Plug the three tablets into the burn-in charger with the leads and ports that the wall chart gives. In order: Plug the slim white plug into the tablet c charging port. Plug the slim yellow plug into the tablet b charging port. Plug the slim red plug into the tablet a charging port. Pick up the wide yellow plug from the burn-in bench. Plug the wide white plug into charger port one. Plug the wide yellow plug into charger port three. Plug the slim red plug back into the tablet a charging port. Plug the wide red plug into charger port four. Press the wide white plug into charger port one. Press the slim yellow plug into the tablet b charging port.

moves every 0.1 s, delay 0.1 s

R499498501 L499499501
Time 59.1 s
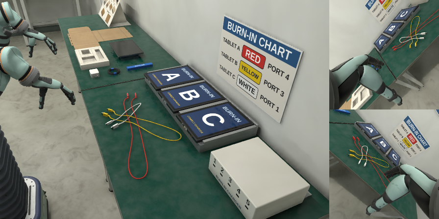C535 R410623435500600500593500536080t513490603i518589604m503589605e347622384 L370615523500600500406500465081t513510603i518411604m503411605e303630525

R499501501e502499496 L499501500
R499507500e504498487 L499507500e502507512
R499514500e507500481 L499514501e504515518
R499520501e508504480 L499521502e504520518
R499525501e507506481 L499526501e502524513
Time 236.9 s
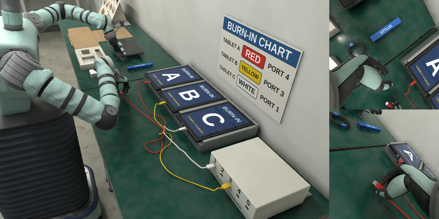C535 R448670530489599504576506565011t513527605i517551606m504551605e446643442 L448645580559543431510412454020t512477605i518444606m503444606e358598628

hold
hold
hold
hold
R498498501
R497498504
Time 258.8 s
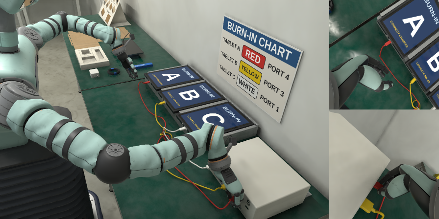C535 R549666372512599507541502409007t509530604i517551606m503549605e470611356 L466645530559543432510412454020t512477605i518444606m503444606e376598578

R506497506
hold
hold
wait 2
R504499508
R504499509
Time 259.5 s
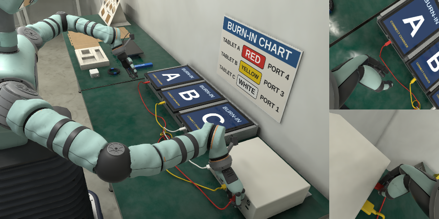C535 R549666372512599507540501408007t508530604i517550606m503550605e470611357 L466645530559543432510412454020t512477605i518444606m503444606e376598578

R503498510
R503498511
hold
R503498511
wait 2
R502498510
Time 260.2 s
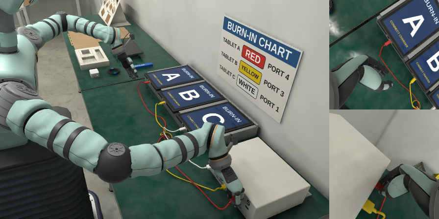C535 R549666373512599506540501408007t508532603i517552606m503551606e470611358 L466645529559543432510412454020t512477605i518444606m503444606e376598578

R500498509
R499499508
R498499508
R497498507
R497498506
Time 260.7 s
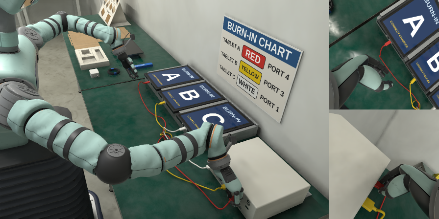C535 R548666373512599507540501408007t510532603i517553607m503551606e470611356 L466645530559543432510412454020t512477605i518444606m503444606e376598578

R498499506
hold
hold
R500498506
R502498507
R503498508
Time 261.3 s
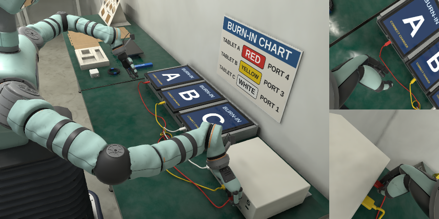C535 R548666374512599507540501408007t512532604i517553607m503551605e469611356 L466645530559543432510412454020t512477605i518444606m503444606e376598578

R503499508
R504499508
R504499508
R504500508
R504499508
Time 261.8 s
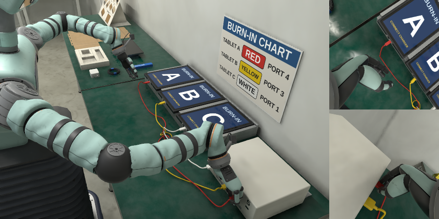C535 R549666374512599507540501408007t511532604i517553607m503550605e470611357 L466645530559543432510412454020t512477605i518444606m503444606e376598578

R505499508
R505499509
hold
R505499508
hold
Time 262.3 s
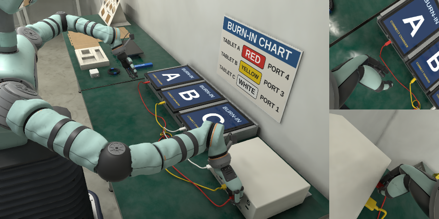C535 R549666374512599507540501408007t511532604i517553607m503550605e471611358 L466645530559543432510412454020t512477605i518444606m503444606e376598578

hold
R503499507
R501499506
R500499505
R498499504
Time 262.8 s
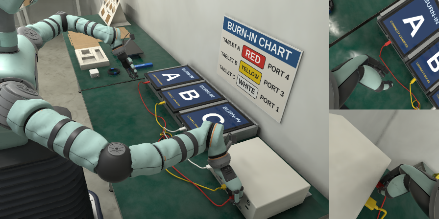C535 R549666374512599507540501408007t512532604i517554607m503550605e470611358 L466645530559543432510412454020t512477605i518444606m503444606e376598578

R497499503
R497499501i499470486m501487494
R496499500
R496498500
R495498500
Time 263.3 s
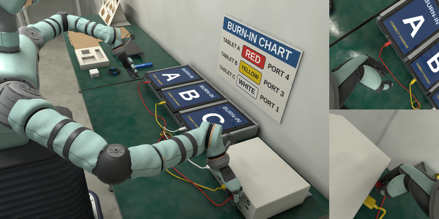C535 R548666374513599507541502409007t514531604i518553607m504549605e469611355 L466645530559543432511412454020t512477605i518444606m503444606e376598578

R495499499
hold
hold
R497498499t502531483i498473488
R498498498t501522490i498478491m500494497
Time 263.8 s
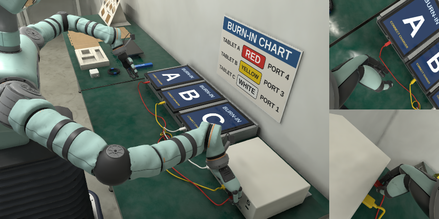C535 R548666374513599508541502409007t515531604i518553607m504548605e469610354 L466645530559543432510412454020t512477605i518444606m503444606e376598578

Rt499504498i499493497m499503499
R498498497t498491500i500504498m499510500
Rt498489500i501506498m500511500
Rt497489500i500506499m500509501
Rt498494500i500504500
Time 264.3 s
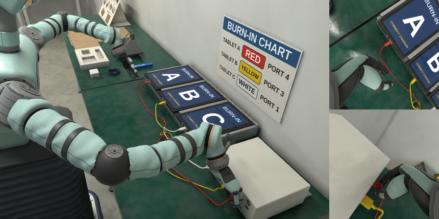C535 R548666373512599508541502409024t513521604i518558605m504558605e469610354 L466645530559543432510412454020t512477605i518444606m503444606e376598578

R499499499t499499500m500501500
R499498500i500500501 L499498500
R499491500e499501504 L499492500e501494499
R499481500i500499500e496498506 L498482500500500499500e500485497
R498475500501500499500e495495508 L497475499e499479496
